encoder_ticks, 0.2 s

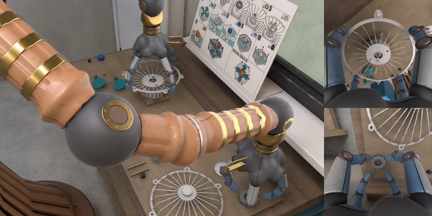R joints 62 55 -95 65 59 -72 -35, 681 -512 59, 0 0 -100, 70 71 0, 68, tips 0 -44 179, 44 0 179, 0 44 179, -44 0 179. L joints 21 77 -121 88 -105 59 0, 629 39 118, 0 1 -100, 25 -97 -1, 195, tips 0 114 176, 113 0 177, 0 -111 177, -112 1 177. Torso joints 572. Base. Camera 230 -881 819, 33 68 -65, 90 -43 0
2750,2678,962,2792,2720,1228,1653,68,0,-44,179,44,0,179,0,44,179,-44,0,179,2290,2919,667,3051,855,2724,2044,195,0,114,176,113,0,177,0,-111,177,-112,1,177,572,0,0,2048

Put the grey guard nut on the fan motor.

2744,2675,964,2780,2720,1234,1648,68,0,-44,179,44,0,179,0,44,179,-44,0,178,2291,2918,666,3049,855,2723,2042,191,0,107,178,97,0,181,0,-99,181,-97,1,182,572,0,0,2048
